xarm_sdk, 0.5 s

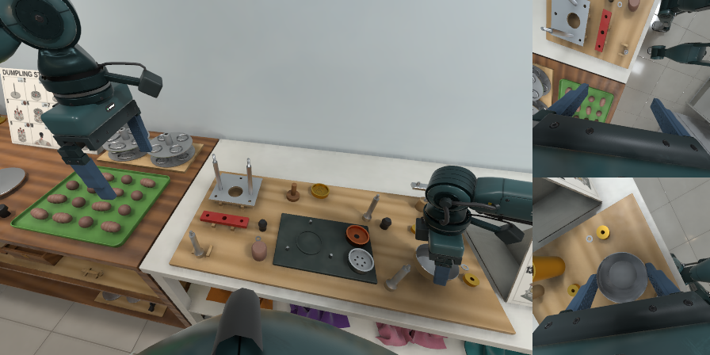R 309 -406 76, -18 -30 -94, -86 52 0, 82. L 418 201 302, 1 0 -100, -99 17 -1, 110. Base. Camera 112 -8 541, 73 -7 -68, -9 -100 0
right.set_servo_cartesian([308.5, -406.3, 76.4, 179.9, -20.3, -121.2])
right.set_gripper_position(633)
left.set_servo_cartesian([418.0, 200.9, 302.1, -179.6, 0.1, -99.8])
left.set_gripper_position(850)
base.move(0.0, 0.0, 0.0)

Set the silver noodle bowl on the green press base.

right.set_servo_cartesian([323.9, -368.8, 160.0, 180.0, -20.2, -107.9])
right.set_gripper_position(558)
left.set_servo_cartesian([417.8, 201.0, 302.2, -179.5, 0.1, -99.8])
base.move(-0.2, 0.1, 0.0)
